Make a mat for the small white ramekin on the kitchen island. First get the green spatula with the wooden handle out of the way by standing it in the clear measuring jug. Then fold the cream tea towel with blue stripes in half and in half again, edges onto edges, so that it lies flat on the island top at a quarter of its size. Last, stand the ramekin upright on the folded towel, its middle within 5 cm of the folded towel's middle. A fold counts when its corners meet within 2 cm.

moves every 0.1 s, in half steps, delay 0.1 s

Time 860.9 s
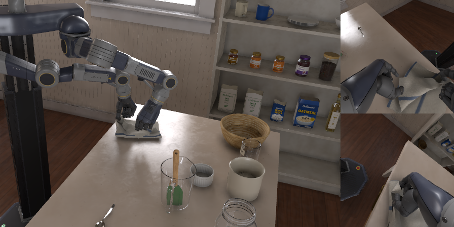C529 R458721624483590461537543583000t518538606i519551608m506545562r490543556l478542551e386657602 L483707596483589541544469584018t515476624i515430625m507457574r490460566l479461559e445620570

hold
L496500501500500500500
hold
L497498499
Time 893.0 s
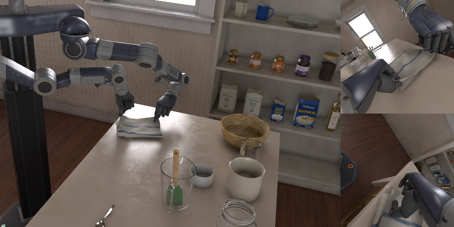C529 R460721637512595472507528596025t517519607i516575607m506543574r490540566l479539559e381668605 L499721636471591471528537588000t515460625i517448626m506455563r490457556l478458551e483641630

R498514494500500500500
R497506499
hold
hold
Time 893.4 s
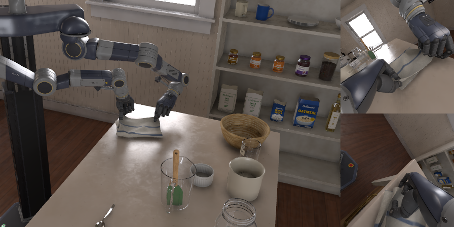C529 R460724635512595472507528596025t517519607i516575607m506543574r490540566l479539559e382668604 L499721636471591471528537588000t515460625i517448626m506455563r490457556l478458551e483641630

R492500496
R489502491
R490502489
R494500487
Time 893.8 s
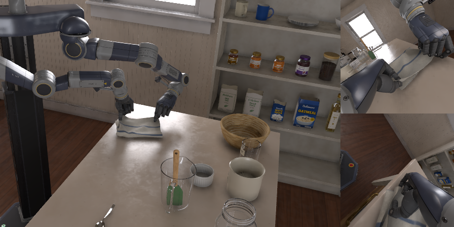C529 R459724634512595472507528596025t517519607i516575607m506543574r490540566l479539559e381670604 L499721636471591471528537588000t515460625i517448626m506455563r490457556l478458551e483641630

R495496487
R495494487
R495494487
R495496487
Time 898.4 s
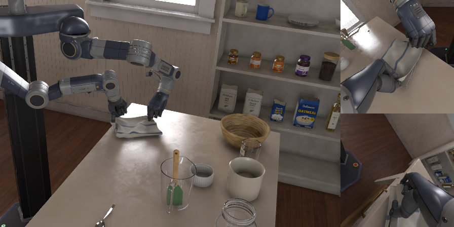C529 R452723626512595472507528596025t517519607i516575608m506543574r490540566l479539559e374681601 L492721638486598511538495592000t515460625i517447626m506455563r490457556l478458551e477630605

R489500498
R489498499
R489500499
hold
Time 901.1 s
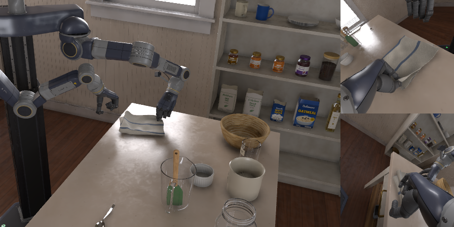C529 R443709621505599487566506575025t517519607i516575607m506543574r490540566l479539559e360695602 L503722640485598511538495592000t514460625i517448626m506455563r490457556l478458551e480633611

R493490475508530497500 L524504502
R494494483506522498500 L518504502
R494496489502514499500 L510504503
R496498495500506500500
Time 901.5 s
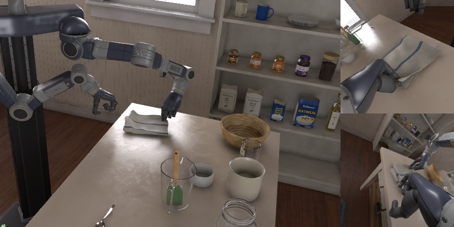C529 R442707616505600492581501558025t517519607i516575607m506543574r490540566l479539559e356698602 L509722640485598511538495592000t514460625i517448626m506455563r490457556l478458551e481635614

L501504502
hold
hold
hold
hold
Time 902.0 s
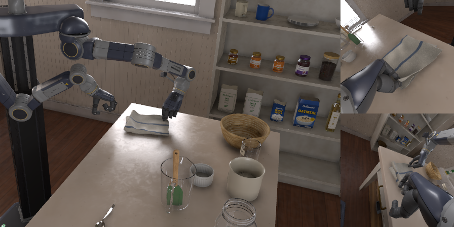C529 R442707615504600492583501556025t517519607i516575607m506543574r490540566l479539559e356698602 L509722640486598511538495592000t514460625i517448626m506455563r490457556l478458551e481635614

Lt508460475i509540471
R499500503
hold
hold
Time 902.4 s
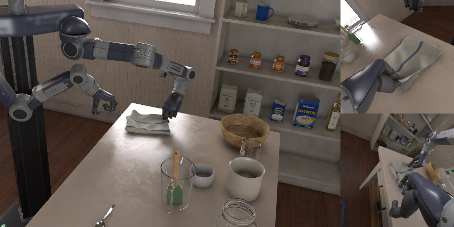C529 R442707615504600492583501556025t517519607i516575607m506543574r490540566l479539559e356698602 L510722640486598511538495592000t513458624i517450625m506455563r490457556l478458551e481635614

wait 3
Rt500500501i500501502
Rt501495508i499507510
Rt501486515i498519516
Rt501476515i499524513
Rt498475508i500518506
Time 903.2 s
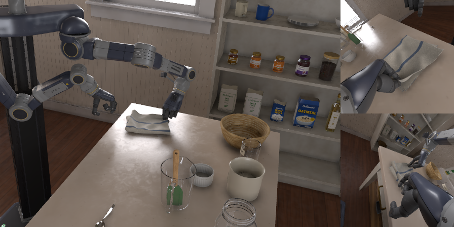C529 R442707615504600492583501556036t518513616i515585619m506543574r490540566l479539559e356698602 L510722640486598511538495592000t512458624i517450625m506455563r490457556l478458551e481635614

Ri501510500
Rt498493499i501504499
Rt499497499
hold
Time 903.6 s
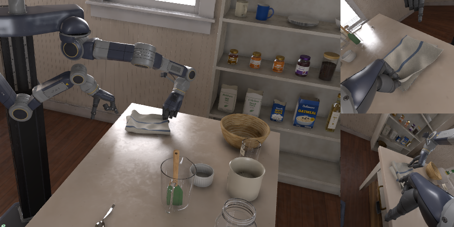C529 R442707615504600492583501556071t515488623i515605624m506543574r490540566l479539559e356698602 L510722640486598511538495592000t512458624i517450625m506455563r490457556l478458551e481635614

hold
R501498502499496498500t500513501i500492501 L495498498494496502500t508465479i508536476m500500501
R504500505499490496500t500517502i500488502 L496494495489494504500t505484492i503515492m500501505r500501502l501502502
R511502509498480494500t500515501i500488501 L496490499483492506500t503510500i499488500m500502508r500502505l501502506e509496539
R517504511497474492500t500512500 L492490507479488507500t503520501i498478501m500500506r500502509l501502508e511498551
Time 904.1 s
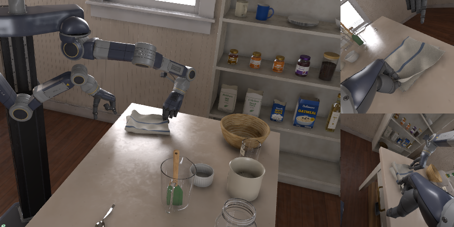C529 R443707616507599492579500561052t515501625i515593627m506543574r490540566l479539559e356698601 L509721639484599506535501594000t512459623i517450625m506456566r490458557l479460552e481635616

R520504514495470491500t500511500i500498498 L489492510479486507500t504522501i498475500m500500503l500501506e511508549
R520506514495466491500t500506500i500494499 L489496510479486507500t501513500i499486500m500500502r500500504
R519504512497466491500t500504500i500491500 L490496508479488507500t500504500i499496500m500500502
R519504512496466489500t500503500i500498500 L493496504479488507500t500499500i500501500m500500503
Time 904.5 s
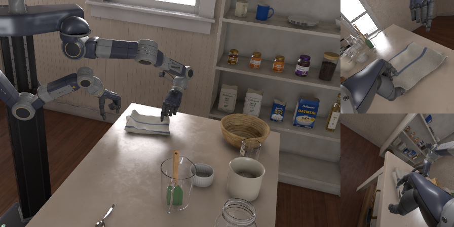C529 R448709619515599491562498578038t515512625i515586626m506543574r490540566l479539559e360696600 L508720641479597488525518595023t515479624i515427625m506457572r490460565l478461559e483636626

R522504514496466489500t501518498i501485499m500500498r500500498l500500499 L496498501480488505500i500502500
R522506514495466491500t500499500i500499500m499500500r500500501l500499500 L498500501482488504500
R521504512495466491500t501515497i501482497m500500499r500500499l500500499e525478500 L496502499486492503500
R519504512497466491500t499492501i499503500m500500501r500500501l500500501 L497500497490496501500
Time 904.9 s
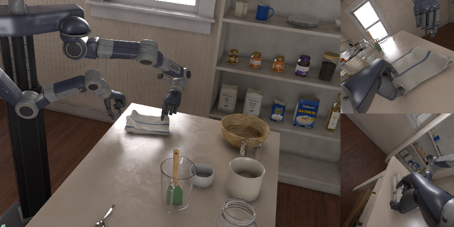C529 R454710622524597493539497592026t516520624i516577626m506543573r490540566l479539559e365692598 L507720640477593472516532593021t515478624i515428625m506457574r490460565l478461559e483639634

R520504514497466491500t499493500 L496500495492498503500
R521504512495468491500t499490501 L497502497494500502500
R521506512495468491500 L496502499
R519506512497466491500
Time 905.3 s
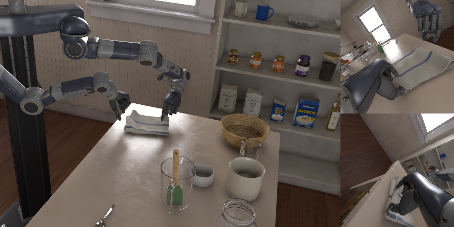C529 R460711625532595497514498599031t515515624i515579626m506543574r490540566l479539560e370687597 L507720639476591467515537592020t515477624i515428625m506457574r490460565l478461559e483641637

R521504512497466491500
R521504512496466489500 Lt500502501
R521504512495468491500
R518504511496472493500
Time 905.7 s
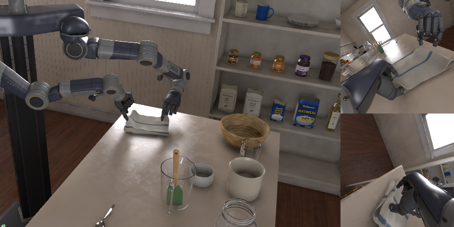C529 R465713628539592504487501599032t515514625i515579626m506543574r490540566l479539560e377679596 L507720639476591467515537592020t515477624i515428625m506457574r490460565l478461559e483641637

R511502509497478492500 Lt499503500
R506500504498486494500
R501500502499494498500
Lt499504501
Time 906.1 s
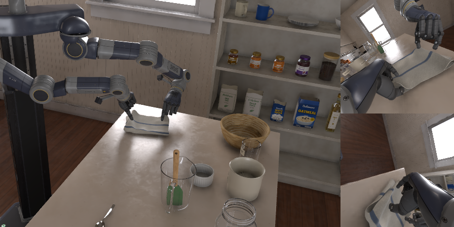C529 R468713629541591508473504596032t515514625i515579626m506543574r490540566l479539560e382671594 L507720639476591467515537592020t515477624i515428625m506457574r490460565l478461559e483641637

hold
R496498501
R496500501
R496508501500502500500
R494518500499504498500 Lt499504500
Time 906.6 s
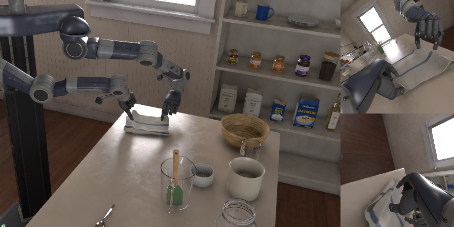C529 R468714629541591508473504596032t515514625i515579626m506543574r490540566l479539560e382671594 L507720639476591467515537592020t515477625i515428625m506457574r490460565l478461559e483641637

R492528501497506499500
R492534501497506499500 Lt499505500
R494528500
R496518499500502500500
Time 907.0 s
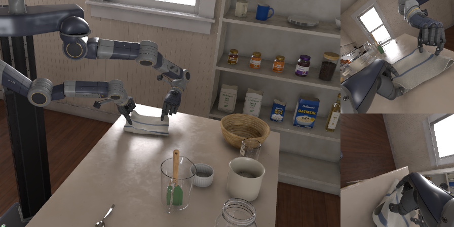C529 R467720629542591505477505597032t515514625i515579626m506543574r490540566l479539560e380675595 L507720639476591467515537592021t515478624i515428625m506457574r490460565l478461559e483641637

R496512499
R496508501
hold
hold
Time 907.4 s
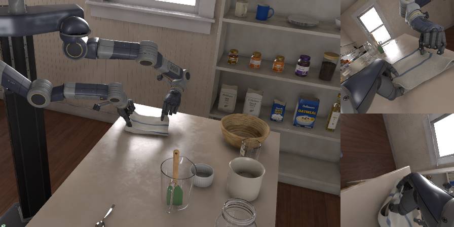C529 R467722629542591505478505597032t515514625i515579625m506543574r490540566l479539560e379676595 L507720639476591467515537592021t515478624i515428625m506457574r490460565l478461559e483641637

Ri500501500
Lt499505501
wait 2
R497502499500502500500t501492500i501510500
R497502497500504500500t501485499i501517499
R496502495500506500500t501484499i501518499
R494502496500506500500t501489499i501514499
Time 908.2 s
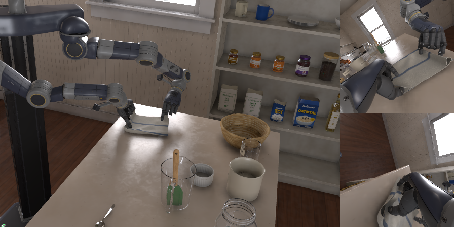C529 R467723629542591504480505598048t515504624i515590625m506543574r490540566l479539560e379677594 L507720639476591467515537592021t515478624i515428625m506457574r490460565l478461559e483641637

R494502496500506500500t500498500
R496502495500506500500t500503501i501503500
R496502495t500511501i501490501r500500499l500500499
R496502495498504501500t501523500i501475501m500500497r500500497l500500497
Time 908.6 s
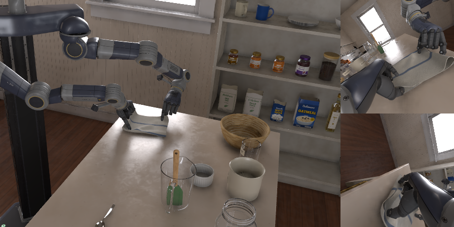C529 R467723627542590503484504599057t515500624i515600625m506543574r490540566l479539560e378679594 L507720639476591467515537592021t515478624i515428625m506457574r490460565l478461559e483641637

R497502492498506501500t502534497i502462499l501500497
R497502492500504500500t502530495i503467496m500500497r500500497
Rt501520495i502477495m500500497r500500497l501501498
Rt501509498i501490497m500500497r500500497l501501498
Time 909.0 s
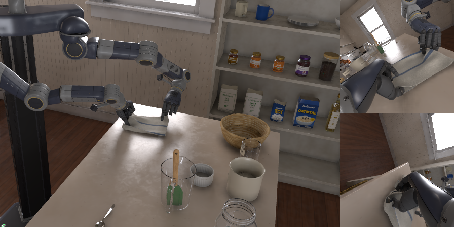C529 R467723626542591502487504599005t516533622i517562623m506543571r490540563l479539557e377680594 L507720639476591467515537592021t515478624i515428625m506457574r490460565l478461559e483641637

Rt500500501i499499500m500500497r500500497l500500498
Rt500497502i499502501m500500497r500500497l500500498
Rt500497502i499502501m500500497l500500498 Lt499506501
Rt500497501i499502501m500501498r500501499l500501499
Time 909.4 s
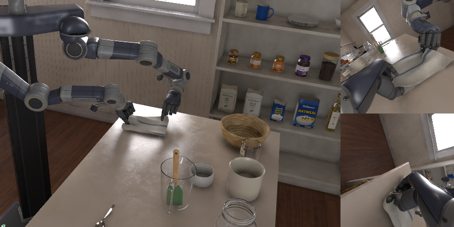C529 R467723626542591502487504599002t515535622i516561623m506544567r490540559l479540554e377680594 L507720639476591467515537592021t515478624i515428625m506457574r490460566l478461559e483641637

R496500501500502500500t500497501m500501500r499502500
Ri500502501m500500502r499501501l500500501 Lt499506500
R498500501t501497501i500502501m500499503r500500502l500499502
Rm500499504r500500503l501499503
Rm500500502r500500502l501500502
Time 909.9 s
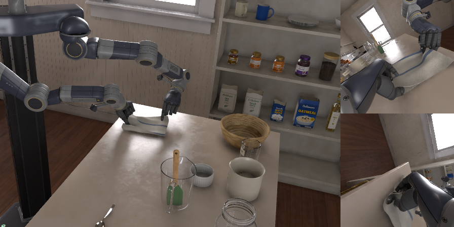C529 R467723626542591502488504599006t515533623i516563625m506543568r490541560l478540555e376681594 L507720639476591467515537592021t515478624i515428625m506457574r490460565l478461559e483641637

Rt500494501i499504500m500500502r500500502l500500502
Rt500488502i499510501m500500502r500500502l500500502
Rt500484501i499514501m500501504r500499503l500499503
Rt501486500i500513500r500499503 Lt499505501
Rt502489500i500510500m500500502r500500502
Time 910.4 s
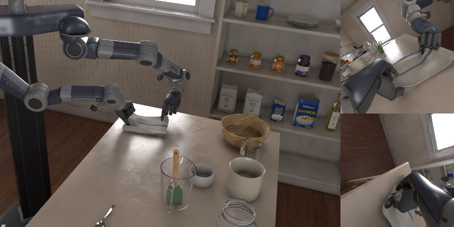C529 R467723626542591502488504599019t514523624i515571625m506543571r490540564l478539558e376681594 L507720639476591467515537592021t515479624i515428625m506457574r490460565l478461559e483641637

Rt502493500i500507500m500500502
Rt502495500i500505500
Rt502497500
Rt502499500
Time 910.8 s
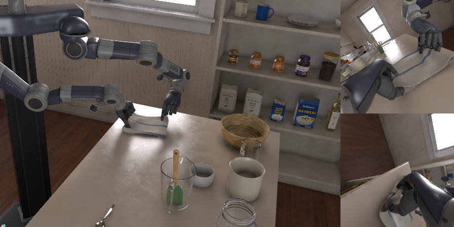C529 R467723626542591502488504599034t515513624i515579625m506544574r490540566l478539559e376681594 L507720639476591467515537592021t515478625i515428625m506457574r490460565l478461559e483641637

Rt501508500i501495500m500500499
Rt501519498i502484498m500500497r500500498l501501498
Rt502529494i503473494r500500497
Rt502525494i503476494m500500497r500500497l501500497 Lt499505500
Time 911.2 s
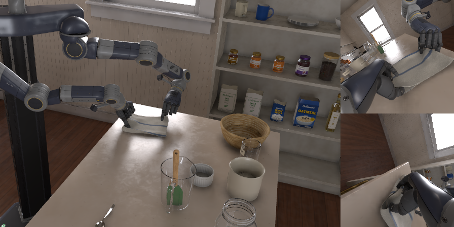C529 R467723626542591502488504599025t515519624i515574625m506544573r490540565l479539559e376681594 L507720639476591467515537592021t515478625i515428625m506457574r490460565l478461559e483641637

Rt501512497i501490498m500500497r500500497l500500498
Rt500500501i499500501m500500497r500500497l500500498
Rt500497502i499502502m500500497r500500497l500500498
Rt500496502i499503502m500500497r500500497l501501498
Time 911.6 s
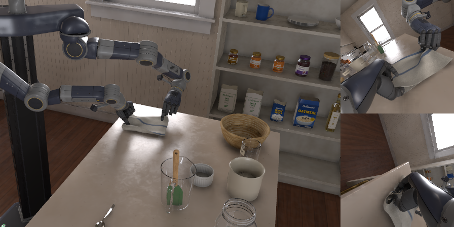C529 R467723626542591502488504599000t515537621i517558622m507544569r490540561l479540555e377681594 L507720639476591467515537592021t515478624i515428625m506457574r490460565l478461559e483641637

Rt500496502m500500497r500501498l500501498
hold
Ri499501501m500500501r500501501l500500501
Rt500493502i500502501m500500502
Rt498477501i504512501
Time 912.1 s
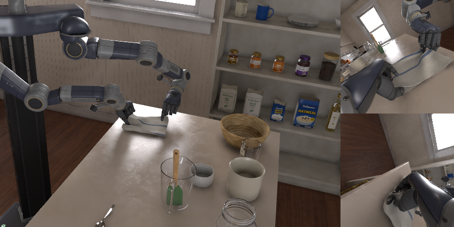C529 R467723626542591502488504599004t515534623i516561624m507544566r490541559l479541553e376681594 L507720639476591467515537592021t515478624i515428625m506457574r490460565l478461559e483641637

Rt497471501i504515502 Lt498505501
Ri505517502
Ri507518502
Ri508517501
